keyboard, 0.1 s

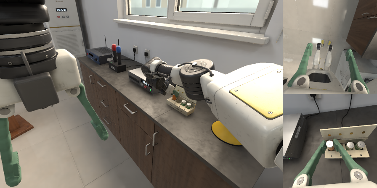R 215 482 811, 57 63 53, 68 0 -74, 24. L -134 212 166, 0 100 0, 80 0 60, 124. Camera 564, 0 51 86, 100 0 0

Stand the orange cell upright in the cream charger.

R> f2 x24
